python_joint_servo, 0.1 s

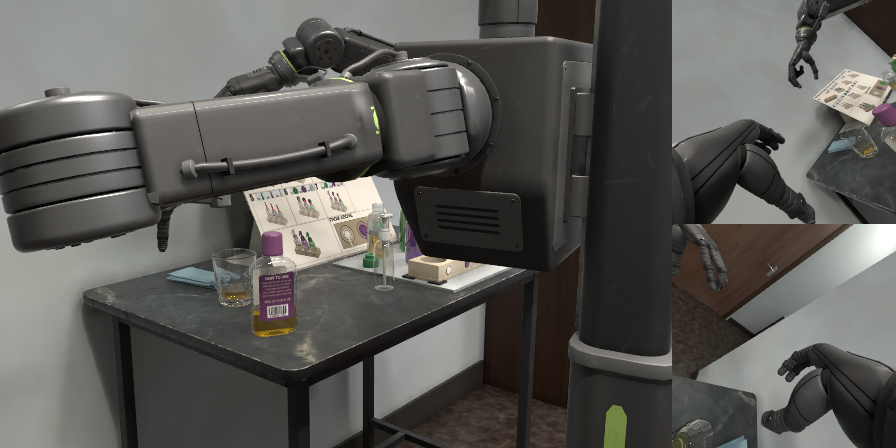R joints 92 54 -74 113 72 -57 12, 556 -127 317, 37 2 -93, 62 73 27, 47, tips 13 9 105, 20 69 106, 5 69 105, -8 34 55, -17 33 50. L joints 79 76 -93 134 9 -17 73, 475 136 219, 47 -43 -77, -58 51 -64, 80, tips 13 7 104, 18 -86 105, 3 -85 106, -11 -86 103, -24 -86 87. Torso joints 652. Base. Camera -206 798 397, 51 -84 -20, -85 -52 -1
right.servo_j([1.597, 0.934, -1.283, 1.973, 1.261, -0.997, 0.213])
right.gripper.move(0.047)
right.move_thumb(0.013, 0.009, 0.105)
right.move_index(0.020, 0.069, 0.106)
right.move_middle(0.005, 0.069, 0.105)
right.move_ring(-0.008, 0.034, 0.055)
right.move_little(-0.017, 0.033, 0.050)
left.servo_j([1.372, 1.331, -1.616, 2.338, 0.152, -0.296, 1.280])
left.gripper.move(0.080)
left.move_thumb(0.013, 0.007, 0.104)
left.move_index(0.018, -0.086, 0.105)
left.move_middle(0.003, -0.085, 0.106)
left.move_ring(-0.011, -0.086, 0.103)
left.move_little(-0.024, -0.086, 0.087)
torso.move(0.652)
base.move(0.000, 0.000, 0.000)

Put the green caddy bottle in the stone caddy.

right.servo_j([1.560, 0.876, -1.322, 1.892, 1.188, -1.064, 0.386])
right.move_thumb(0.013, 0.010, 0.105)
left.servo_j([1.363, 1.332, -1.605, 2.341, 0.137, -0.300, 1.288])
left.move_thumb(0.013, 0.007, 0.105)
left.move_middle(0.004, -0.086, 0.106)
left.move_ring(-0.011, -0.086, 0.102)
left.move_little(-0.023, -0.086, 0.087)
